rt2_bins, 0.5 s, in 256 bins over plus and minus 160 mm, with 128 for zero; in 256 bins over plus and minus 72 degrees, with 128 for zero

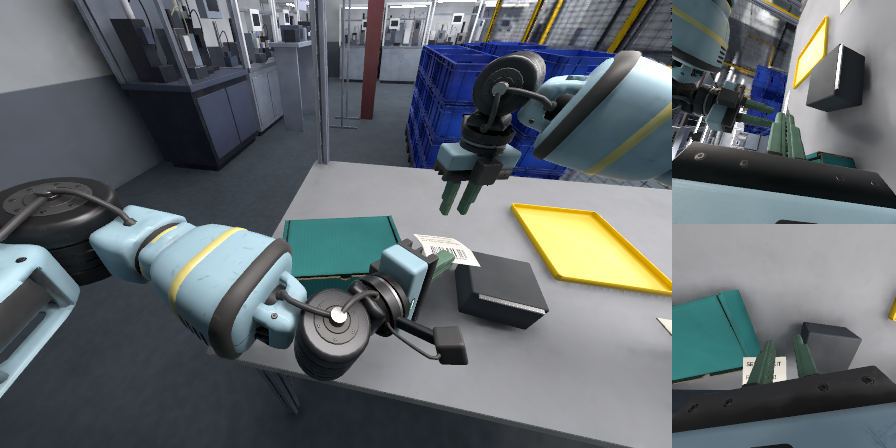R 575 -232 167, 0 0 -100, 6 -100 0, 26. L 441 -162 169, 57 -81 -14, -18 4 -98, 0. Base. Head 0 41. Camera 224 0 433, 75 0 -66, 0 -100 0

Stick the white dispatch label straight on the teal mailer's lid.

0 128 128 128 128 128 128 196 165 215 134 127 121 143 255 128 128 128 128 128
